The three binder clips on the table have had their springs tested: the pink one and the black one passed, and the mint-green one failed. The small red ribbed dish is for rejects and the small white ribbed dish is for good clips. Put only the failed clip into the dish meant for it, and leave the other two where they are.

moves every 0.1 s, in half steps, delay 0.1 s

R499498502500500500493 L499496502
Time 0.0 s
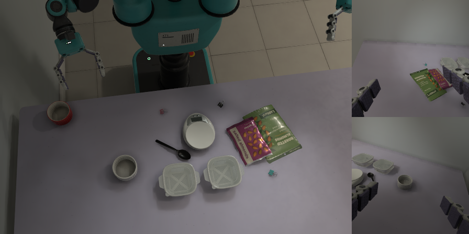C567 R427750382536542417407505463116e445645469 L642730409490547412407465492116e566645489

R510498498
R525498494502498501487
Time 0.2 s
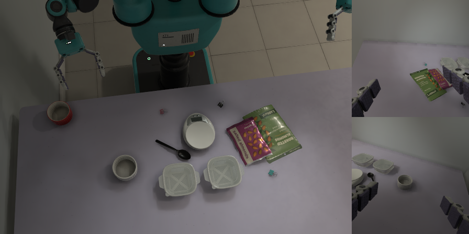C567 R428750382536542417407505463116e445645469 L642730409490547412407465492116e566645489

R553498482505494505500
R580498473508492508491 L500498502
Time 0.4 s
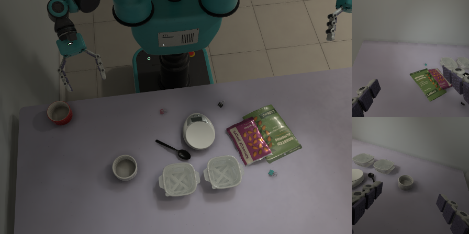C567 R430750381536543417407505462103e445645469 L642730409490547412407465492116e566645489

R607500465511490510500
R626502460513488511493
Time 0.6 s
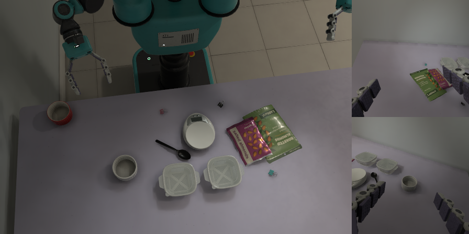C567 R437750378537546420408504460096e449645470 L642730409490547412407465492116e566645489

R638502457513488511500
R643504455514486513494
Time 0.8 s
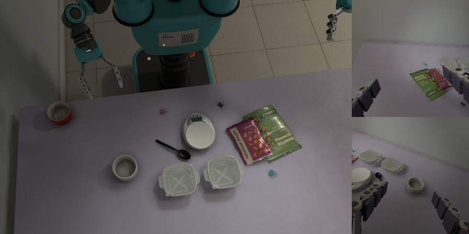C567 R448751375538551423410503457089e454644473 L642730409490547412407465492116e566645489

R645506455514486513500
R647508454513486511494
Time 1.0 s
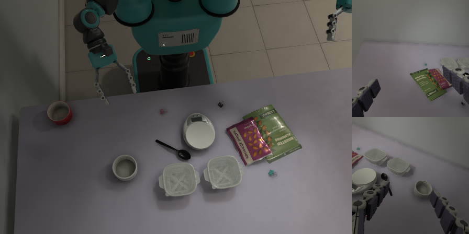C567 R457751372538555426411502455083e458643476 L642730409490547412407465492116e566645489

R647508454513486511500
R647510454513486511493
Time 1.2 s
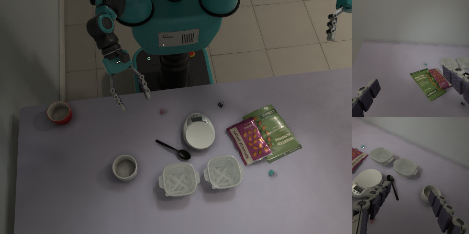C567 R469752367539560430413500452077e459643477 L642730409490547412407465492116e566645489

R645512455513486511500
R645516453513486511494
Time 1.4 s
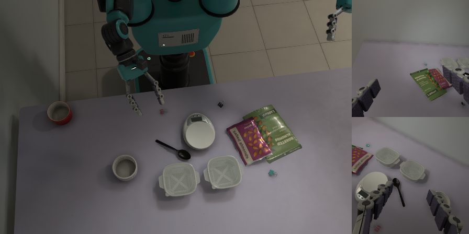C567 R485754362539565435415499447070e460643475 L642730409490547412407465492116e566645489

R645518453513486509500
R647520452513486509493
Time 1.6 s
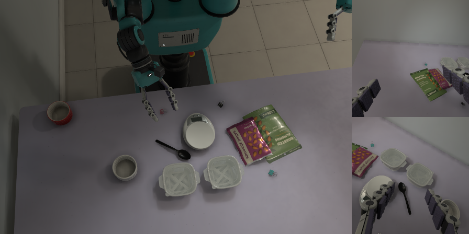C567 R497755358539569439417498444064e461644470 L642730409490547412407465492116e566645489

R645524455515488511500
R645526455515488511494
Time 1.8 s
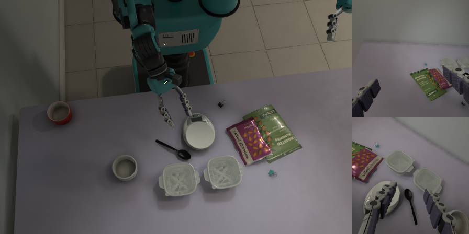C567 R509757354539572443419497441057e464645464 L642730409490547412407465492116e566645489

R643530455513488511500
R643534453513486509494
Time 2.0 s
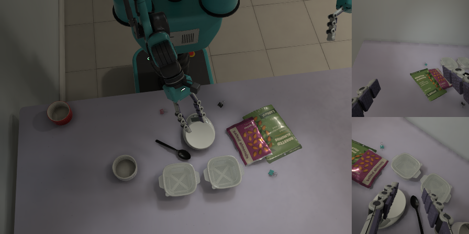C567 R518759351538575447421497439050e468647457 L642730409490547412407465492116e566645489

R641538454513486509500
R639540454513488509494
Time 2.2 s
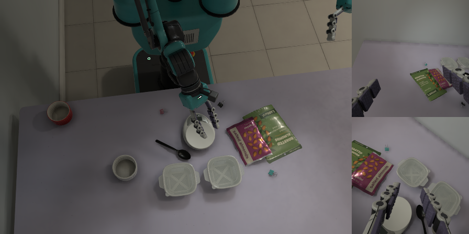C567 R534763346538579452424497435044e474650451 L642730409490547412407465492116e566645489

R637546455513488511500
R635550455513488511500
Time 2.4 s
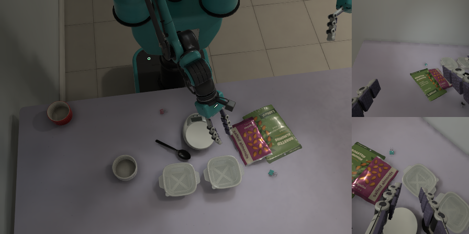C567 R542766343537581455426497433038e480654444 L642730409490547412407465492116e566645489

R633556454513488509500
R629562455513490509500
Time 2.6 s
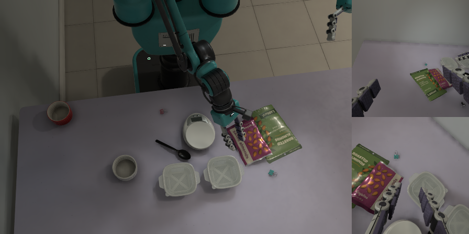C567 R557771338535585461429498430038e487660437 L642730409490547412407465492116e565645489

R623570454510490508500
R619580455510490508500
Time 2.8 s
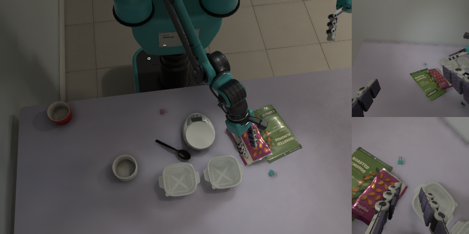C567 R565775335534587465430498428038e494667431 L642730409490547412407465492116e565645489

R607586458510490508500
R592588462510490506500
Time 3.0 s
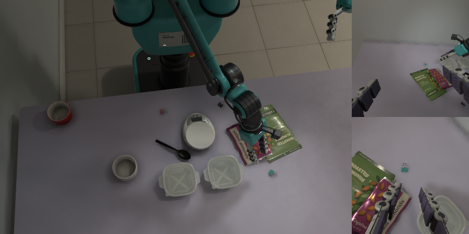C567 R576782331533589468433499426038e501677425 L642730409490547412407465492116e565645490

R570582468507492504500
R549574475505494503500
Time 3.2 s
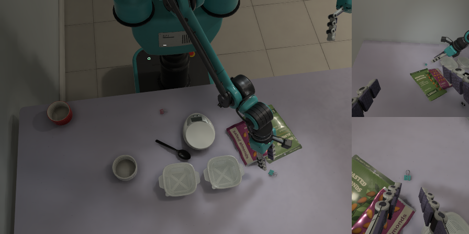C567 R586792327531591473435500424038e507688420 L642730409490547413407465492116e565645490

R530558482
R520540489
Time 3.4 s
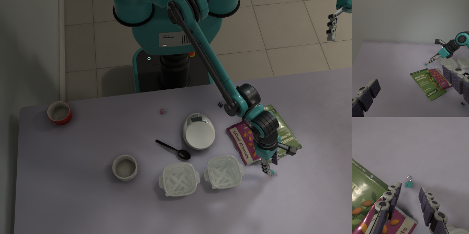C567 R590798324530592475436500423038e510698417 L642730409490547412407465492116e565645490

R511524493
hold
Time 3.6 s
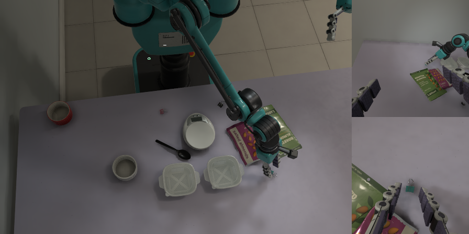C567 R592802323530592476437500423038e512703416 L642730409490547412407465492116e565645490

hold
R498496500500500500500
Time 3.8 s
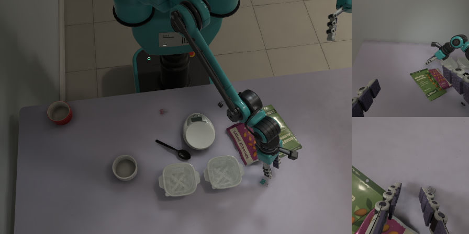C567 R593803323530592475437500423038e512705415 L642730409490547412407465492116e565645490

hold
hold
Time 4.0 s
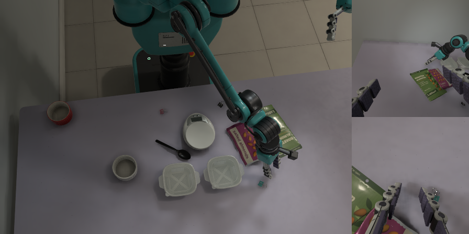C567 R593803323530592475437500423038e512705415 L642730409490547412407465492116e565645490

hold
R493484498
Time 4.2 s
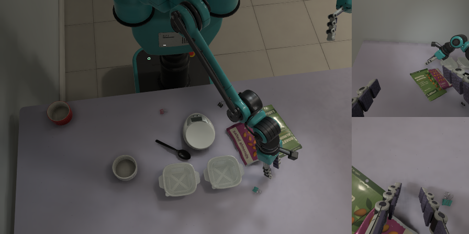C567 R593803323530592476437500423038e512705415 L642730409490547412407465492116e565645490

R485472489
R464466474498500499500
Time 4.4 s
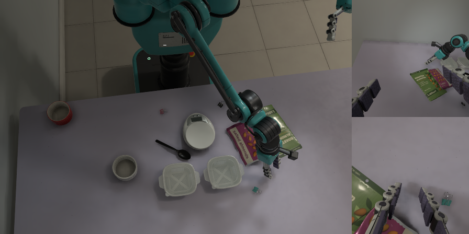C567 R592802323530592475437500423038e512705415 L642730409490547412407465492116e565645490

R446468458497500497500
R432480445
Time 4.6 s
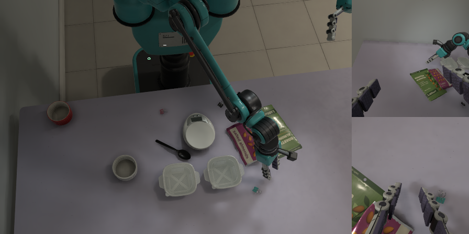C567 R589799320530592475437500423038e511704415 L642730409489547412407465492116e565645490

R431494441497500497500
R439510445497500497500
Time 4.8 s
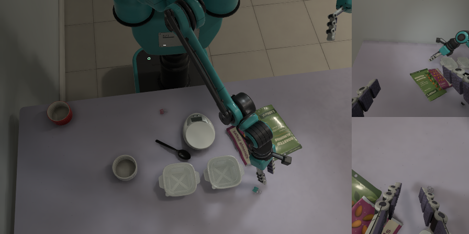C567 R584798315531591474437500423038e508702414 L642730409489547412407465492116e565645490

R451520455
R470524471
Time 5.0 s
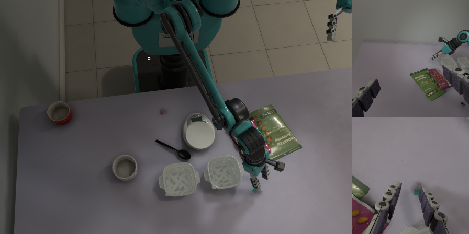C567 R579799311532591474437500422038e506703411 L642730409490547412407465492116e565645490

R483520484
R494512493
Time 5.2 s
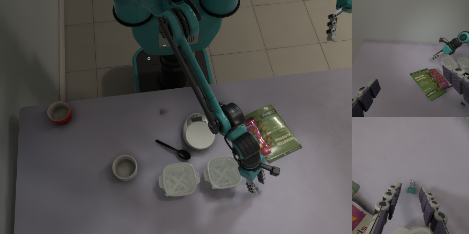C567 R577801308533591474437500423038e504706409 L642730409490547412407465492116e565645490

R496504499
hold
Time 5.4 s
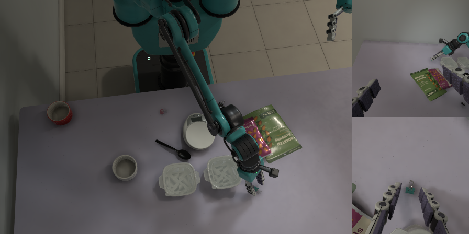C567 R576803308533591474437500422038e504708409 L642730409490547412407465492116e565645490

hold
hold
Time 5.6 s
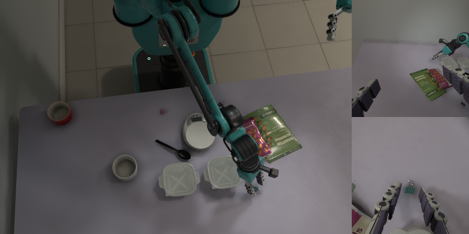C567 R576803307533591473437500423038e504708409 L642730409490547412407465492116e565645490

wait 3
R499492502
hold
hold
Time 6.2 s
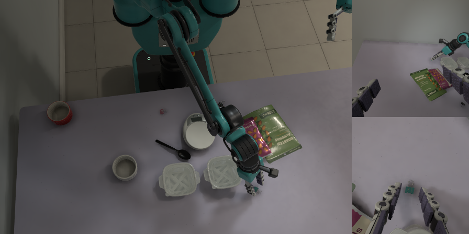C567 R576803307533591473437500423038e504708409 L642730409489547412407465492116e565645490

hold
hold
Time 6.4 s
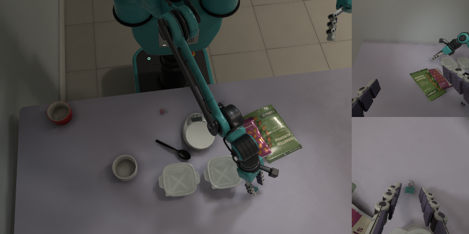C567 R576803308533591473437500423038e504707409 L642730409490547412407465492116e565645490

R498502500500498498500
R500508498500496498500
R503514497500494498500
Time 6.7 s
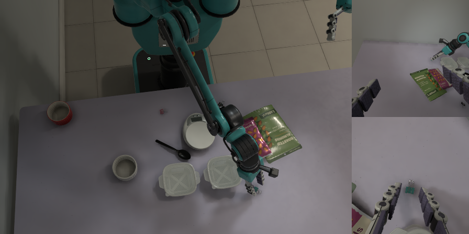C567 R576803308533591473437500422038e504707409 L642730409490547412407465492116e565645490

R505516497500494500500
R505514497
